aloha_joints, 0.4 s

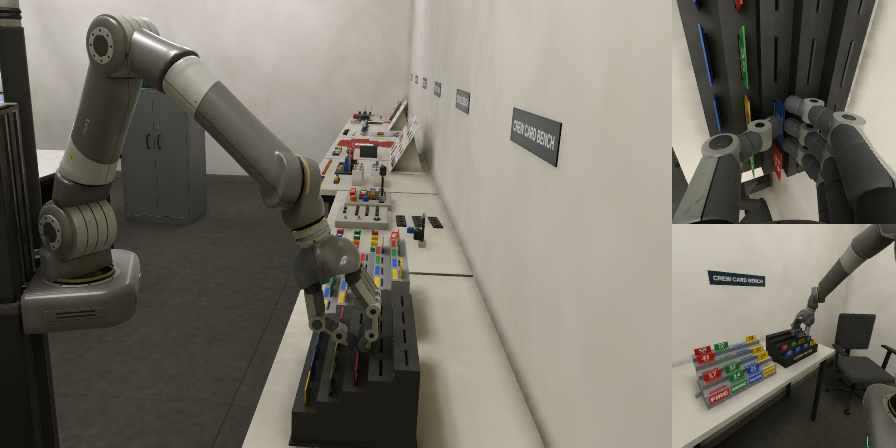R joints 46 20 3 106 7 38 -47, 534 -392 133, 39 -13 -91, 86 -31 41, 0, tips 0 -15 176, 30 9 178, 0 9 178, -30 9 178. Torso joints 655. Base. Camera 248 -1273 567, 26 93 -26, 97 -26 2
[0.808, 0.349, 0.045, 1.857, 0.131, 0.658, -0.819, 0.00, 0.000, -0.015, 0.176, 0.030, 0.009, 0.178, 0.000, 0.009, 0.178, -0.030, 0.009, 0.178, 0.655, 0.000, 0.000, 0.000]

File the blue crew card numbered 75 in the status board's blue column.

[0.686, 0.427, -0.048, 1.594, -0.183, 1.103, -0.745, 0.00, 0.000, -0.007, 0.173, 0.030, 0.006, 0.176, 0.000, 0.006, 0.177, -0.030, 0.006, 0.177, 0.655, 0.000, 0.000, 0.000]
